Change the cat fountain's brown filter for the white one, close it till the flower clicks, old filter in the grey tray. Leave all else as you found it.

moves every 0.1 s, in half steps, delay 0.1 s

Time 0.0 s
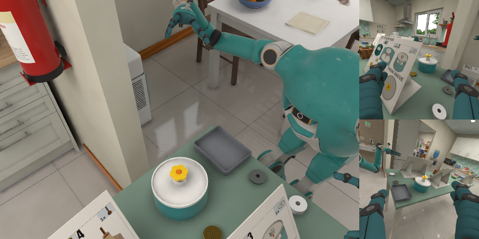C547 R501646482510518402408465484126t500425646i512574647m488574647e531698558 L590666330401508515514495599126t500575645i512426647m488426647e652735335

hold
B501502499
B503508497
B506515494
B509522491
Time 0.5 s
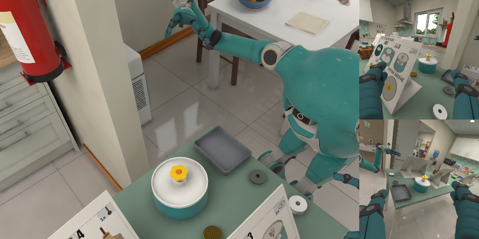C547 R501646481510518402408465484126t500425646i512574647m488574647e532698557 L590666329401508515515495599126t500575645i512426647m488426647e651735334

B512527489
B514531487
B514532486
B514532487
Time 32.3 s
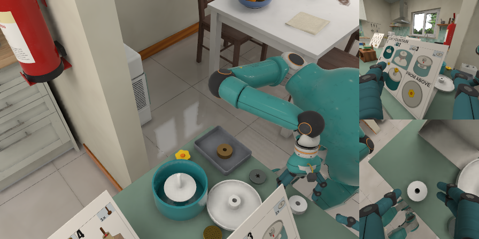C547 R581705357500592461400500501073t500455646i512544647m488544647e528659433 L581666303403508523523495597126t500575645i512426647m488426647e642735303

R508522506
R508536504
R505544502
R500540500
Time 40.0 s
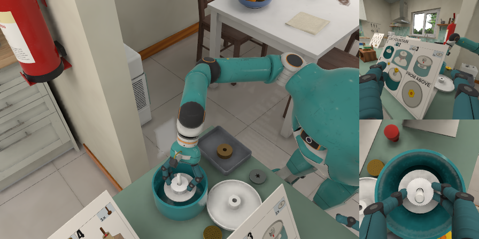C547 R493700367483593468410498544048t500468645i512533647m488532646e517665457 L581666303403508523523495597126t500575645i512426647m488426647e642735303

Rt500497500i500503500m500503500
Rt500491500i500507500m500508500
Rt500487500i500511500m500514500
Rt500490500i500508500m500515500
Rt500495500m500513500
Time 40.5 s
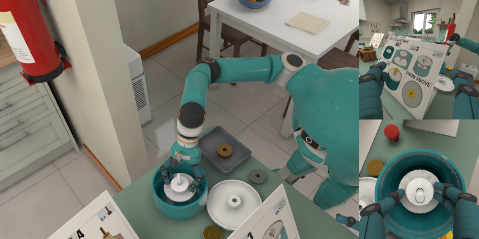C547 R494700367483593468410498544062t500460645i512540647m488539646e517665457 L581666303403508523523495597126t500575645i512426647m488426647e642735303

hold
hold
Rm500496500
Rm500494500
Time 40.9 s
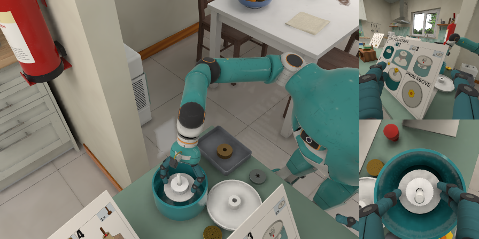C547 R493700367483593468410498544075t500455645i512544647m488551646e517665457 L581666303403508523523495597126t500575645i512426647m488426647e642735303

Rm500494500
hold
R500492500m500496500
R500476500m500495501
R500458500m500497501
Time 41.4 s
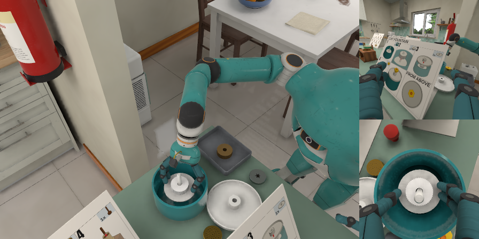C547 R493700367483593468410498544073t500455645i512544647m488547646e517665457 L580666303403508523523495597126t500575645i512426647m488426647e642735303

R502444499m500499500
R502438499m500501500
R504436499
R518444496
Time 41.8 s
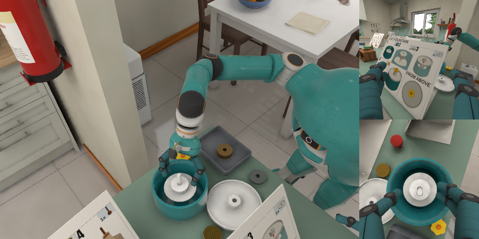C547 R493689367483593468410498544072t500455645i512544647m488543647e519659455 L581666303403508523523495597126t500575645i512426647m488426647e642735303

R539456490498498501500
R565474485498496501500e508476499
R585494482
R595514481497496499500
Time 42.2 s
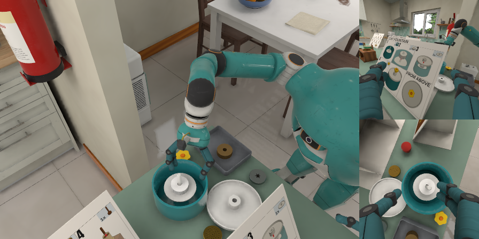C547 R502679365483593467410498543072t500455645i512544647m488544647e521653454 L580666303403508523523495597126t500575645i512426647m488426647e642735303

R597528480
R591542482499496498500
R585554482497496499500
R569566486497496499500
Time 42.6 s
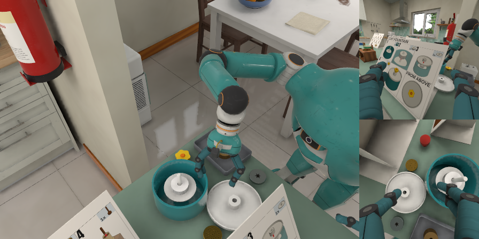C547 R522684361483592465409499540072t500455645i512544647m488544647e521654452 L581666303403508523523495597126t500575645i512426647m488426647e642735302

R549574489499496498500
R530570494
R514552497500498500500
R504532501
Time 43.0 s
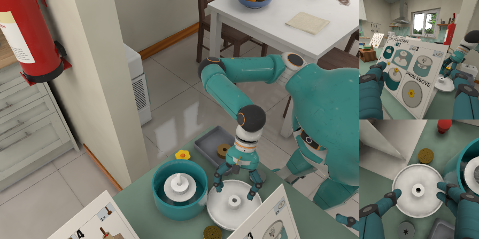C547 R534699358485592464408500538072t500455645i512544647m488544647e520661450 L581666303403508523523495597126t500575645i512426647m488426647e642735302

hold
hold
hold
hold
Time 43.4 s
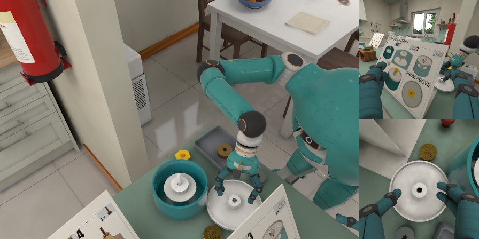C547 R534703358485592463407500538072t500455645i512544647m488544647e520663450 L581666303403508523523495597126t500575645i512426647m488426647e642735302

hold
R499510498
R499520498
R500530500
R500534500
R500530500
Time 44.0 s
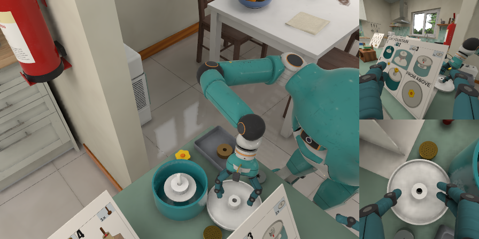C547 R534707358485592463407500538072t500455645i512544647m488544647e519665450 L581666303403508523523495597126t500575645i512426647m488426647e642735302

R500522500
R500510500
hold
R500500500
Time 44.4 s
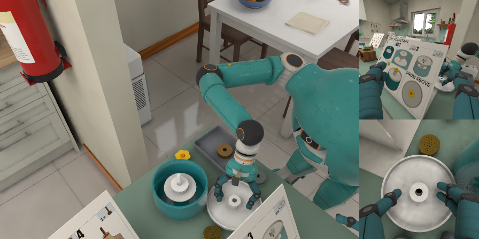C547 R534712358485592463407500538072t500455645i512544647m488544647e519667451 L581666303403508523523495597126t500575645i512426647m488426647e642735302

hold
Rt500504500i500496500m500496500
Rt500512500i500488500m500488500
Rt500512500m500488500
Rt500512500i500488500m500488500
Rt500512500i500488500m500488500
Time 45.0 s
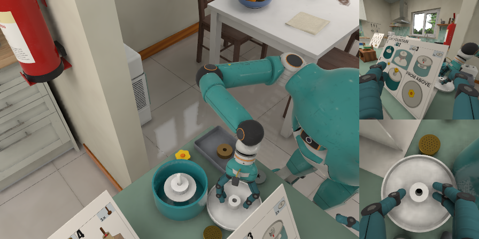C547 R534712358485592463407500538051t500466645i512534647m488534647e519667451 L581666303403508523523495597126t500575645i512426647m488426647e642735302

Rt500512500i500487500m500487500
Rt500512500i500487500m500487500
Rt500502499i500499499m500499499
Rt500512495i500493496m500492496
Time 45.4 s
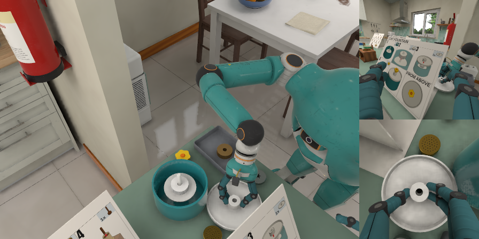C547 R534712358485592463407500538031t500475646i512522648m488523648e519667451 L581666303403508523523495597126t500575645i512426647m488426647e642735302

Rt500523490i500485493m500484493
R500498500t500527487i500481492m500480492
R502486499t500526488i500482493
R506470498t500527488i500480493m500479493
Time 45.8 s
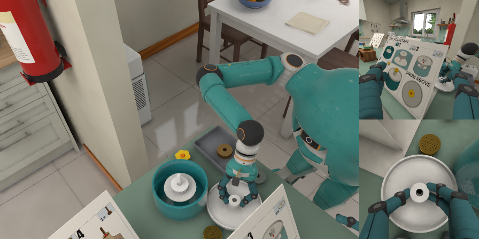C547 R535712358485592463407500538028t500477644i512522646m488523646e519667451 L581666303403508523523495597126t500575645i512426647m488426647e642735302

R514452497i500479493
R520442497m500478492
R518450496
R512464498
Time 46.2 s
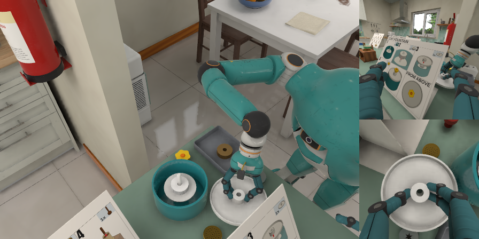C547 R537703358485592463407500538028t500477644i512522646m488523646e520662449 L580666303403508523523495597126t500575645i512426647m488426647e642735302

R506482498
R502494499
hold
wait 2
R500480500
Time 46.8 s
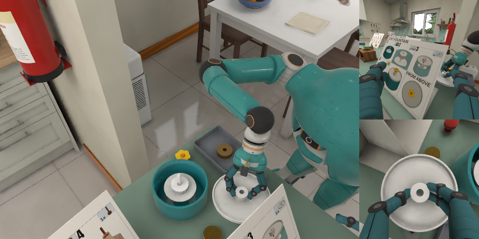C547 R539698357485592463407500538028t500477644i512522646m488523646e521660448 L581666303403508523523495597126t500575645i512426647m488426647e642735302

R500460500
R496434501
R491414503
R479400505
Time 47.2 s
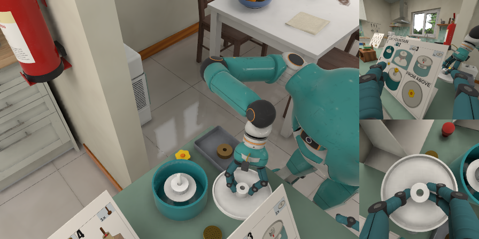C547 R538690357485592464407500538028t500477644i512522646m488523646e522656448 L581666303403508523523495597126t500575645i512426647m488426647e642735302

R467400508503500501500
R446412511
R428428513503500501500
R409454518503502501500
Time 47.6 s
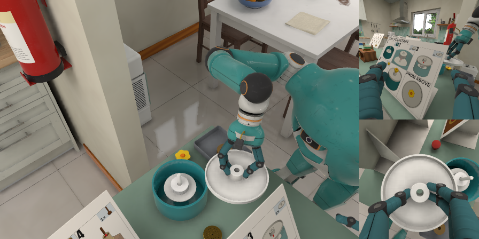C547 R531670359485592465407499538028t500477644i512522646m488523646e526646447 L581666303403508523523495597126t500575645i512426647m488426647e642735302

R401480520
R397508522503502503500
R397526522
R409544520
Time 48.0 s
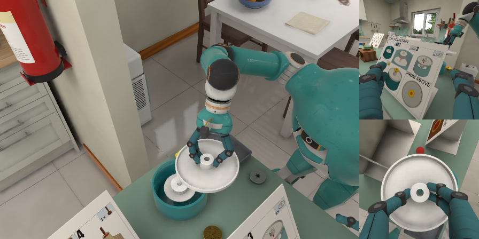C547 R510664363484593467408498539028t500477644i512522646m488523646e526646449 L581666303403508523523495597126t500575645i512426647m488426647e642735302

R427552515501500502500
R455548510
R480538505501502502500
R496520499
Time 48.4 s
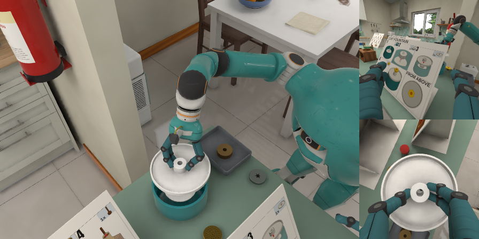C547 R495673366483593468408497539028t500477644i512522646m488523646e523652451 L580666303403508523523495597126t500575645i512426647m488426647e642735302

R498506501
hold
hold
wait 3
R502502489
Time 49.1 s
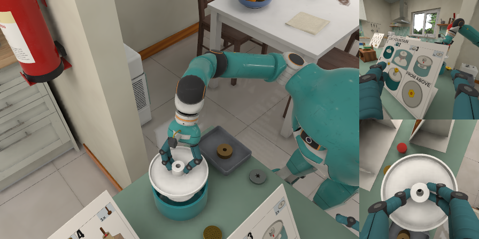C547 R493677367482593468408496539028t500477644i512522646m488523646e522653452 L580666303403508523523495597126t500575645i512426647m488426647e642735302

R503506478
R502514482
R502520493
R501520502
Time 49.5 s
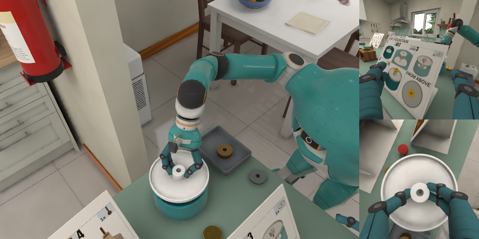C547 R494679363482593468408496539028t500477644i512522646m488523646e523654449 L581666303403508523523495597126t500575645i512426647m488426647e642735302

R501518502
hold
R498518501
hold
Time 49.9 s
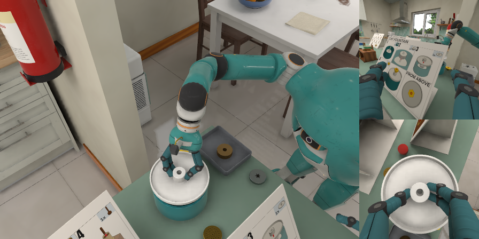C547 R494680363482593467408496539028t500477644i512522646m488523646e522655450 L581666303403507523523495597126t500575645i512426647m488426647e642735303

hold
R499508503
R499500503
R498492501
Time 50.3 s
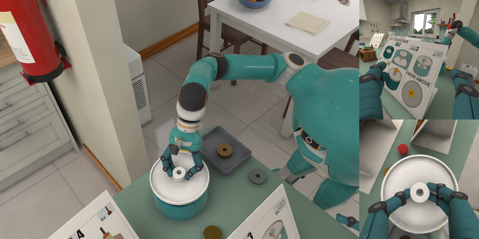C547 R494680363482593468408496539028t500477644i512522646m488522646e522655450 L581666303403508523523495597126t500575645i512426647m488426647e642735303

R500486500
R502486499
hold
hold
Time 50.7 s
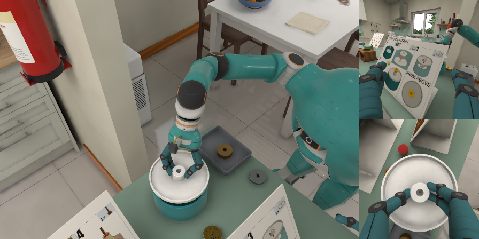C547 R494678363482593468408496539028t500477644i512522646m488523646e523654449 L581666303403508523523495597126t500575645i512426647m488426647e642735302

hold
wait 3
R499508503
R499516503
R499520503
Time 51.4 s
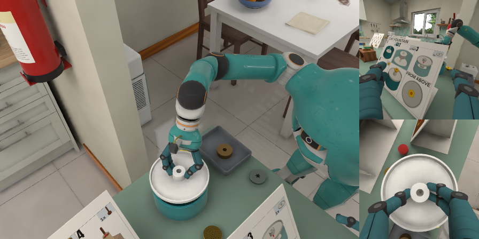C547 R494679363482593468408496539028t500477644i512522646m488523646e523654449 L581666303403508523523495597126t500575645i512426647m488426647e642735302

R498518501
R498518501
hold
hold
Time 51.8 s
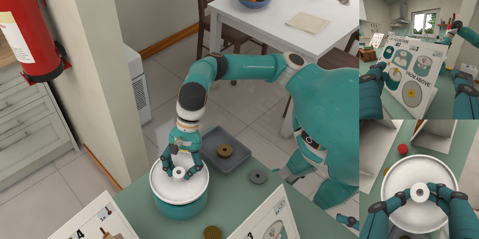C547 R494680364482593467408496539028t500477644i512522646m488523646e522655450 L581666303403507523523495597126t500575645i512426647m488426647e642735302

R498508501
R498500501t500525490i500478492
R498492501
R500484500
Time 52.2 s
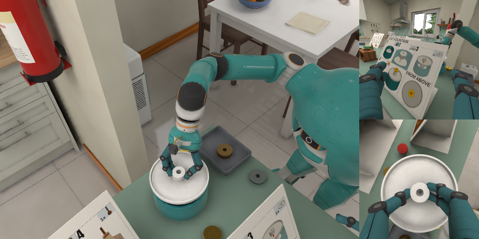C547 R494680364482593468408496539028t500477644i512522646m488522646e522655450 L581666303403508523523495597126t500575645i512426647m488426647e642735302

hold
hold
R500498500
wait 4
R498500511
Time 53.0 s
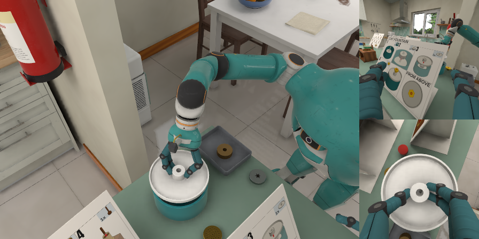C547 R494678364482593468408496539028t500477645i512522646m488522646e523653449 L581666303403508523523495597126t500575645i512426647m488426647e642735302

R497504522501500497500
R498510518
R500516506
R500520500
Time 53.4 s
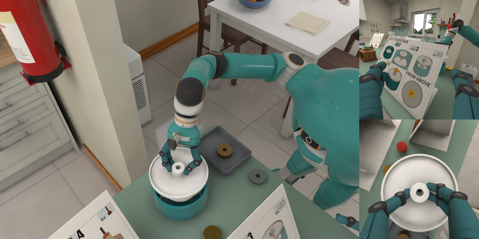C547 R493679367483593469408497539028t500477645i512522646m488522646e522654452 L580666303403508523523495597126t500575645i512426647m488426647e642735302

R500518500
R500510500
hold
hold
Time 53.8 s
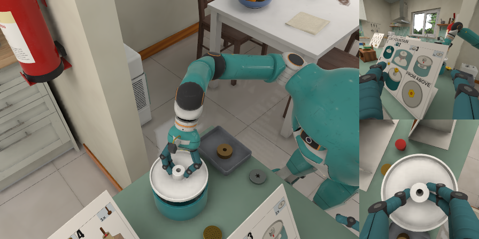C547 R493683367483593469408497539028t500477645i512522646m488522646e521656453 L580666303403508523523495597126t500575645i512426647m488426647e642735302

R500512500e498502507
R500526500e496508512
R500534500
R501536502
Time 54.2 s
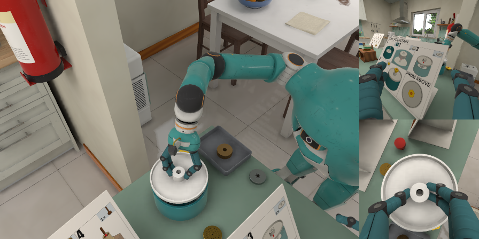C547 R493686367483593469408497539028t500477645i512522646m488522646e520657454 L581666303403508523523495597126t500575645i512426647m488426647e642735303

R498528501
R500520500
hold
hold
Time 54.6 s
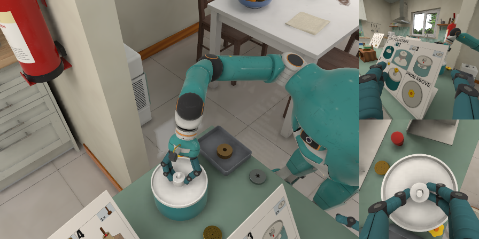C547 R493692367483594469408497539028t500477645i512522646m488522646e519660455 L580666303403508523523495597126t500575645i512426647m488426647e642735302

R500502500
hold
Rt500520493i500484495m500484495
Rt500507498i500494498m500494498
Rt500499500i500501500m500501500
Rt500498500i500502500m500502500
Rt500497500i500503500m500503500
Rt500496500i500504500m500504500
Rt500487500i500513500m500513500
Rt500482500i500518500m500518500
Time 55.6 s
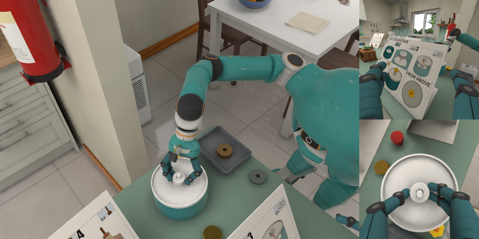C547 R493692367483594469408497539036t500473645i512526646m488526646e519660455 L581666303403508523523495597126t500575645i512426647m488426647e642735302

hold
Rt500492500m500509500
hold
hold
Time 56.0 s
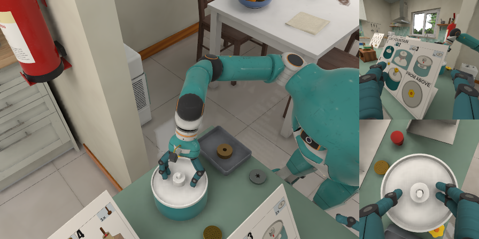C547 R493692367483594469408497539070t500456645i512542646m488543646e519660455 L581666303403508523523495597126t500575645i512426647m488426647e642735302

hold
hold
R500482500
R500464500
R504458501
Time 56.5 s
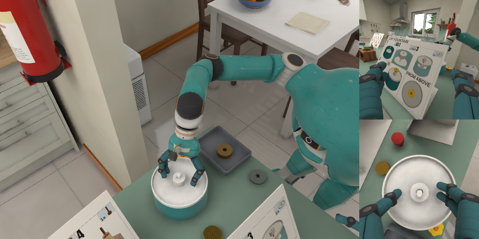C547 R493690367483593469408497539071t500455645i512543646m488544646e519660455 L580666303403508523523495597126t500575645i512426647m488426647e642735302

R510462505502502499500
R531472515503506497500
R552486528503510497500
R568502548505516496500
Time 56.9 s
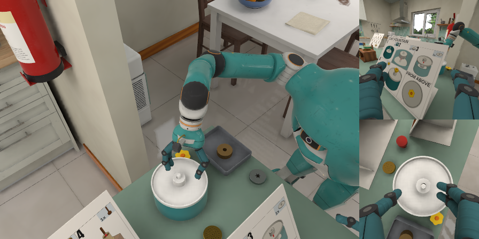C547 R498683369484594470409498542071t500455645i512543646m488544646e520655455 L581666303403508523523495597126t500575645i512426647m488426647e642735302

R572514564508520493500
R549528578509522490500
R518540587509524490500
R480548586509524490500
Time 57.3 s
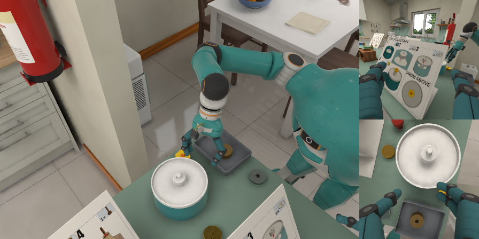C547 R510687384483596477417499555071t500455645i512543646m488544646e518655466 L581666303403507523523495597126t500575645i512426647m488426647e642735302

R454550578509524490500
R439552562507520491500
R438552547506518494500
R455548529505514496500
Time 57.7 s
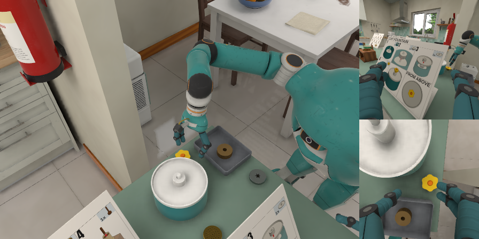C547 R500698399487598485427500568071t500455645i512543646m488544646e516661479 L581666303403508523523495597126t500575645i512426647m488426647e642735302

R476538515503508497500e498510505
R491520505
hold
hold
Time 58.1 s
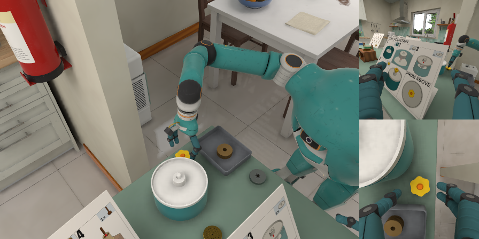C547 R495704402488598487431501572071t500455645i512543646m488544646e516664482 L581666303403508523523495597126t500575645i512426647m488426647e642735302

R499500498
hold
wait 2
R498510501
R496520501
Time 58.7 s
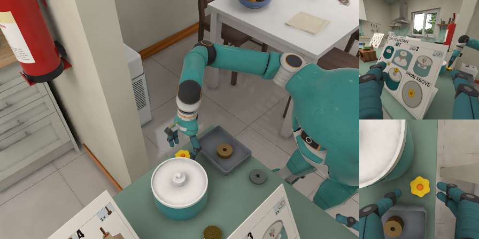C547 R495704402488598487430500572071t500455645i512543646m488544646e516664482 L581666303403508523523495597126t500575645i512426647m488426647e642735302

R494530502
R496532501
R500530500
R500522500
